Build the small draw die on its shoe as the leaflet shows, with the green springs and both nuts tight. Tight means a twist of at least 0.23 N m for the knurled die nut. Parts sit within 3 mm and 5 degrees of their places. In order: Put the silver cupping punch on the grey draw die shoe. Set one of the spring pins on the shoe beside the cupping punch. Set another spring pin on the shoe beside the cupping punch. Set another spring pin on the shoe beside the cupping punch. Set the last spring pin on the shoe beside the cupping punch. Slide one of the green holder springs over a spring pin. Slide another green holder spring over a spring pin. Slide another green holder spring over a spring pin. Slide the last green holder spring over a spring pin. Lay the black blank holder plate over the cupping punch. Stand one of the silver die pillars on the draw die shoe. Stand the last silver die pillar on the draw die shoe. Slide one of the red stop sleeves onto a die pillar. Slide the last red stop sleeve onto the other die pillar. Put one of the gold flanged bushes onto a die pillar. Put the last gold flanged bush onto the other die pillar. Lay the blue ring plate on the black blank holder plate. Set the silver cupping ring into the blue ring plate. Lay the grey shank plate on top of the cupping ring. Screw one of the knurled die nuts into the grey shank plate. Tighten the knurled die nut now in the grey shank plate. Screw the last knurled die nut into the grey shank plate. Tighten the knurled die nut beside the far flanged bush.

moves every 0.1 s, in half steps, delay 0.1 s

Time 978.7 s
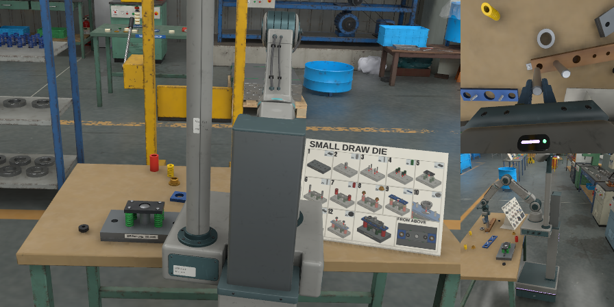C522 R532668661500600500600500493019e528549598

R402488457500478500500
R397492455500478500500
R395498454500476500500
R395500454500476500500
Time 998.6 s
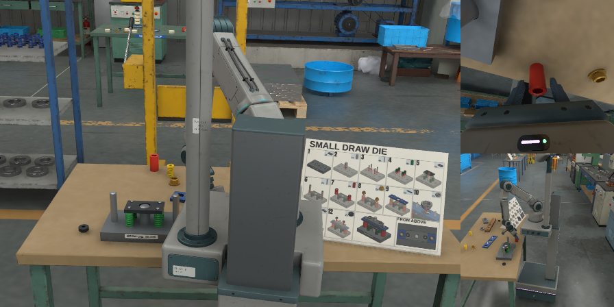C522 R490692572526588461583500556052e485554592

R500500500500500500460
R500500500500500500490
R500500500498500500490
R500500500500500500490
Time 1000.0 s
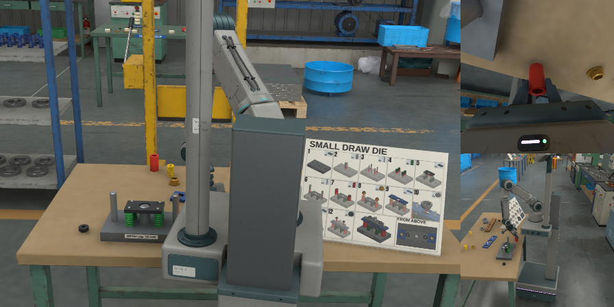C522 R490687572526588461583500556033e488548588

R498476500
R498488500
hold
hold
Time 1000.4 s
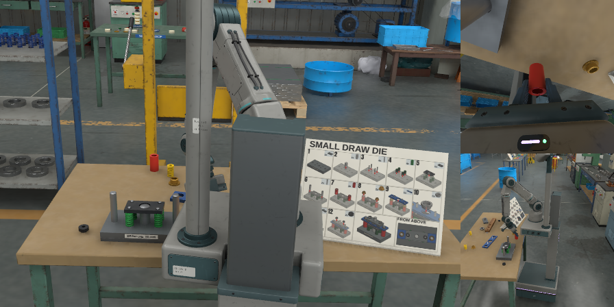C522 R489682572526588461583500556033e489546586

hold
R486484501498498500500
R468466503498494500500
R442456507500486500500
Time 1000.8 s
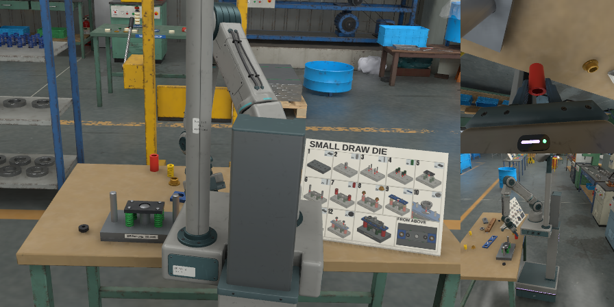C522 R486679572527588461582501557033e489544584

R421452511500482500500
R409454515500480500500
R407458515500480500500
R407458517500480500500
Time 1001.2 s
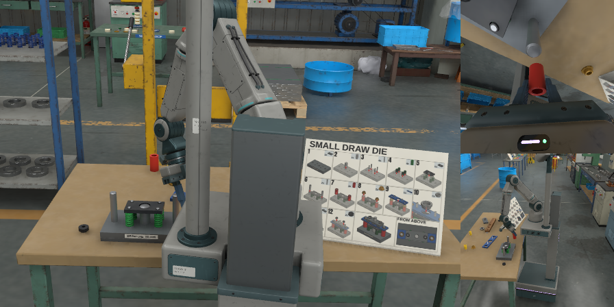C522 R469670575532588465573500568033e484541577

R406456521500482500500
R402460525500484500500e464510485
R398466528500484500500
R398470530500484500500
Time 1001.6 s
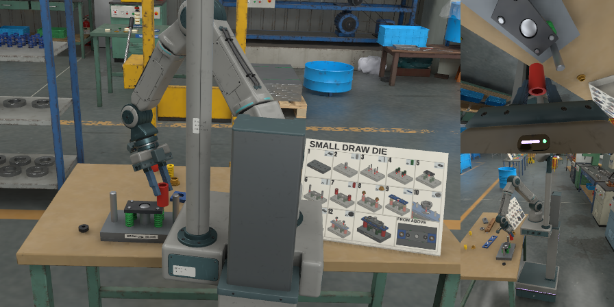C522 R448661580537588470564500577033e477543574

R402472531500486502500
R409470533500488502500
R413468532500490500500
R422472525500490500500
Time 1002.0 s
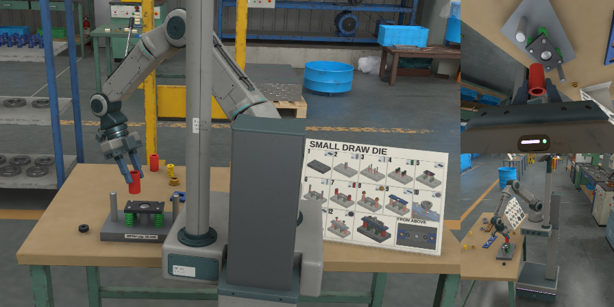C522 R428655587539588473556500583033e469550575

R431480517500492500500
R451498511500494500500
R467514509500496502500
R485522507
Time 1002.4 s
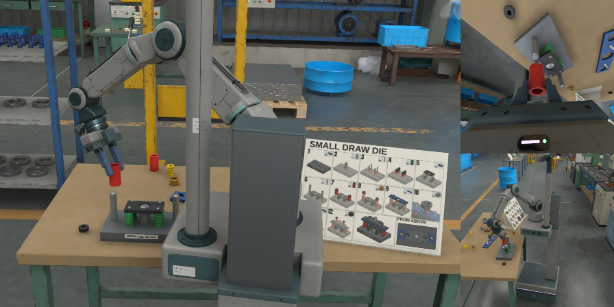C522 R416654590540588475552500585033e462558576

R494518505
hold
R500502500
hold
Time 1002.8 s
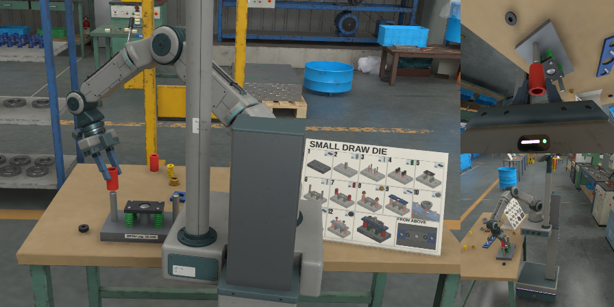C522 R416657590540588475552501585033e461559576

hold
R500506500
R500512502
R500514502
R500510502
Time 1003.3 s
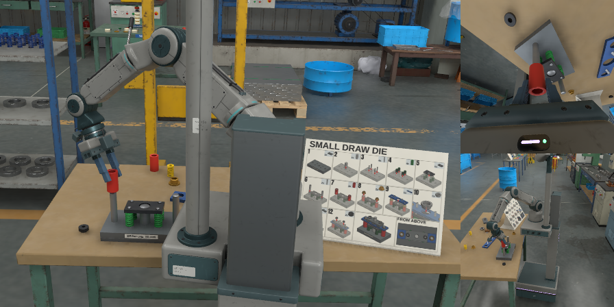C522 R416659590540588475552501585033e460561577

R500510500
R500510500
R500516500
R500520500
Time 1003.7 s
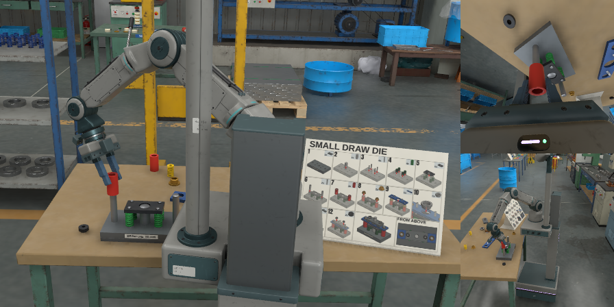C522 R415662590540588475552501585033e460562577

R500528500
R500534498
R502542498
R502544500
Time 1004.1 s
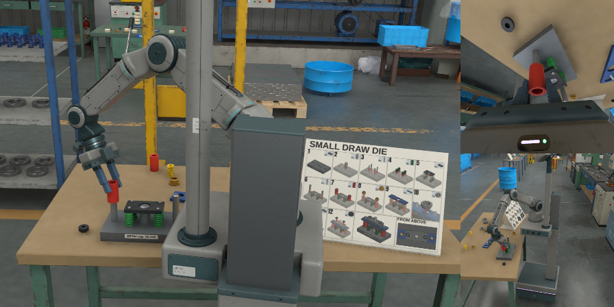C522 R415669590540588475552501585033e458565578

R502544502
R502542500
R502538498
R502532498
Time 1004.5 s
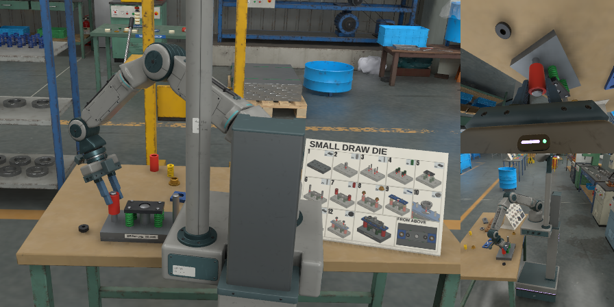C522 R416679590540588475552501585033e455572580

R502524498
R502520498
R500514500
R500508500
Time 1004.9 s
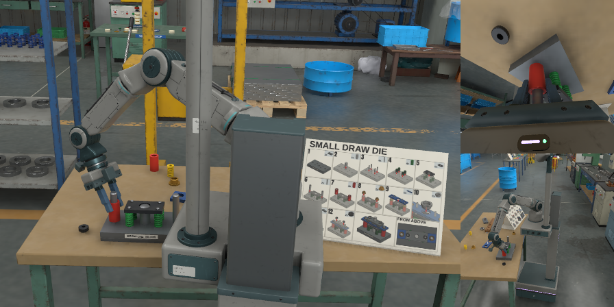C522 R416684590540588475552501585033e454575581

R500502500
hold
hold
R500502500500500500514
R500502500500500500511
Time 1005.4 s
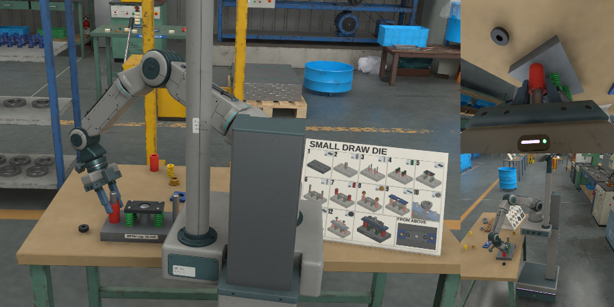C522 R416684590540588475552500585036e454576581

hold
hold
hold
hold
R502478500
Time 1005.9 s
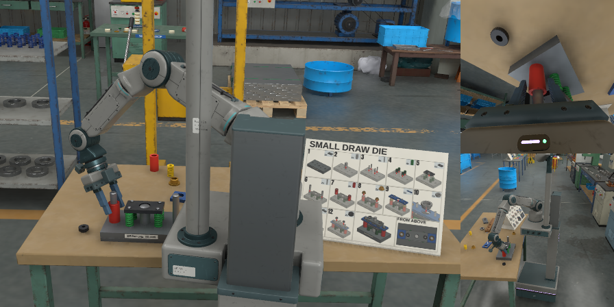C522 R416684590540588475552500585044e454576581

R502456498
R502434500
R502424504
R501430510
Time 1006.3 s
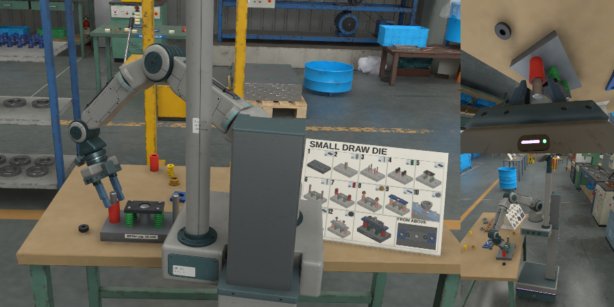C522 R416677590540588475552500585044e456570580

R501448516502502502500
R502466540507506509500
R502478568512510517500
R505490592516512523500
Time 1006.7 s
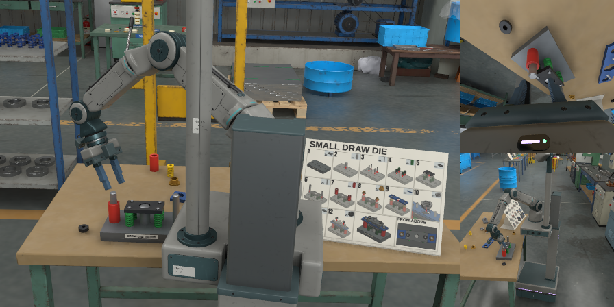C522 R416664596535591477554500584044e462562580

R506502604518514524508
R508504610521516526500
R513504615521516526500
R517504615522516524500
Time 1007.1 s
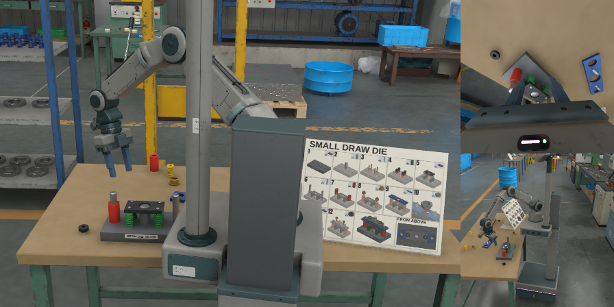C522 R417664618516598487563500578052e470560586

R517508615522516524500
R512510611522516524500
R512512611524516524500
R510512610526516522500
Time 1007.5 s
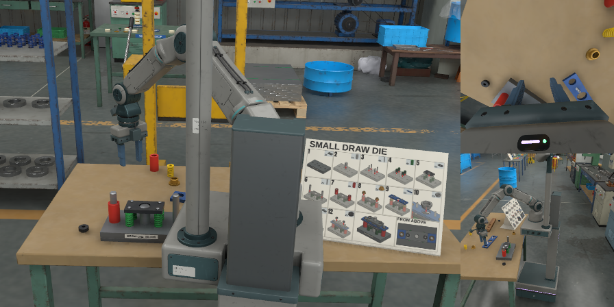C522 R421666642498600502572500569052e477561592

R508512610526518520500
R508514610526518520500
R515514613526516520500
R515510613528516519500
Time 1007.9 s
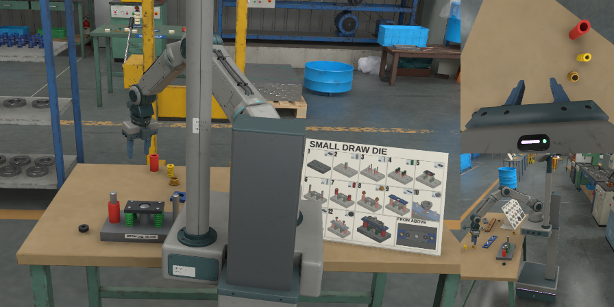C522 R422669662487597519579499561052e479565597

R515506613528518519500
R515506613528518517500
R517508613528516515500
R514512603527514513500
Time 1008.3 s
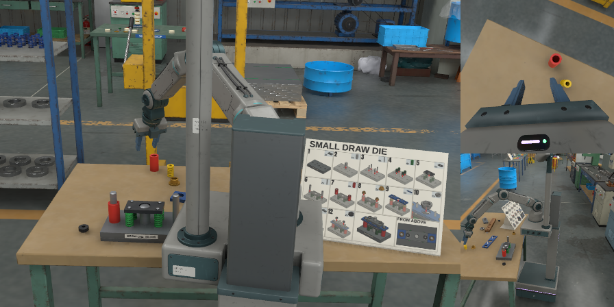C522 R426671686478589539586499550052e481573603

R510518583525514512500
R507526558519512508500
R505532534515508507500
R503528514
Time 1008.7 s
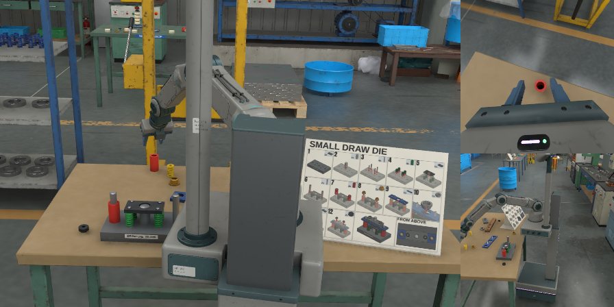C522 R428675705476579556591499541052e480584607

R502520502
R500510500
R500504500
hold
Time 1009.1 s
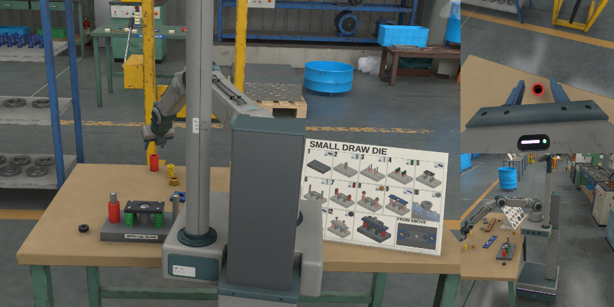C522 R429679706475577559592499540052e478588607

hold
R502510498
R502524498
R500536498
R500540500
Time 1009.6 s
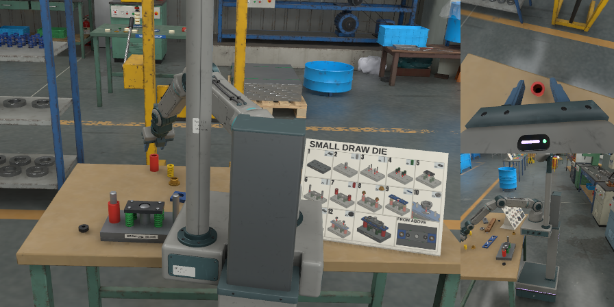C522 R429683706475577559592499540052e478591608

R500536500
R500534500
R500526500
R500522500
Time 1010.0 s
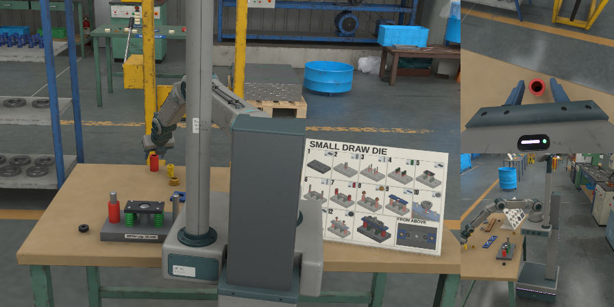C522 R429690706475577559592499540052e477597609

R500512500
R500508500
hold
R500502500
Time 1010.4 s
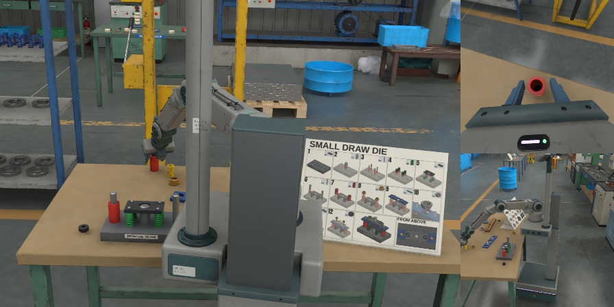C522 R429693706475577559592499540052e477599609

R500500500500500500460
R500500500500500500460
R500498500500500500460
R500498500500500500490
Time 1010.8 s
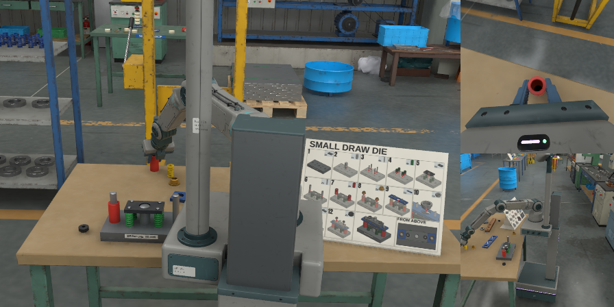C522 R429693706475577559592499540032e477599609

R500498500500500500490
R500498500500500500490
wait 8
R502490498
R502480498
R500464498
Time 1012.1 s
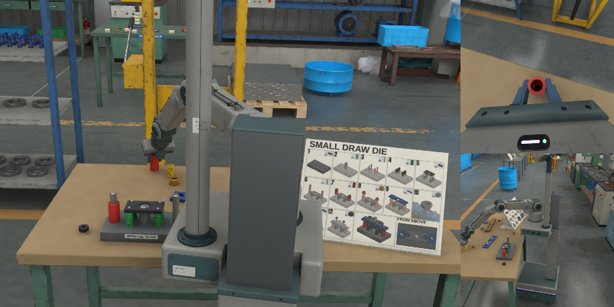C522 R429691706476577559592499540033e477597609

R500454498
R500458498
R502472500
R502488500
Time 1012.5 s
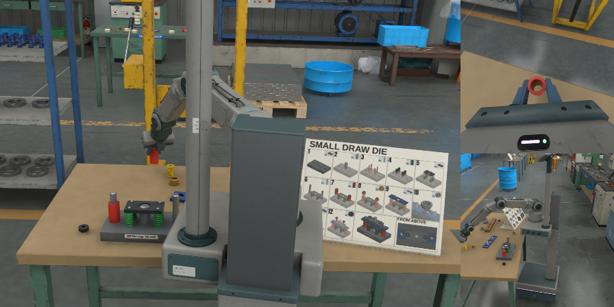C522 R429684706476577559592499540033e478591608

hold
hold
hold
R501480488502492502500
R501460472502482502500
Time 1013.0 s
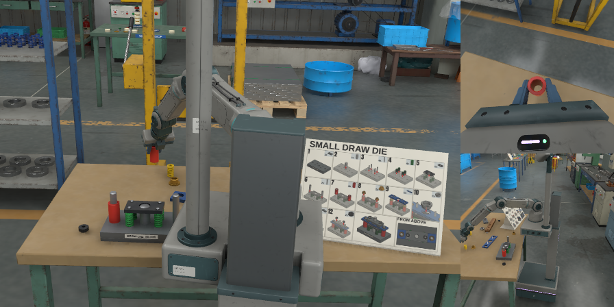C522 R429684706475577559591499540033e479589608

R507438449500468500500
R507432425498454500500
R507430399498446500500
R505436377500442500500
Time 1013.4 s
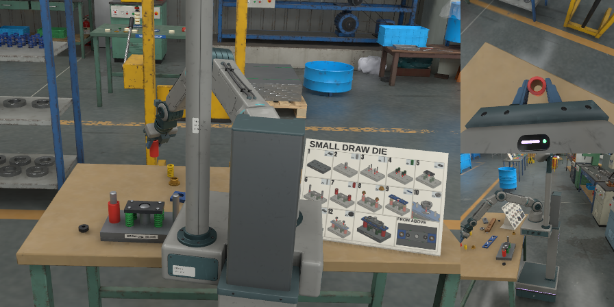C522 R430671694461577551578499563033e497571609

R507454365500440500500
R513476362498440500500
R517496364498442500500
R517510364498444500500
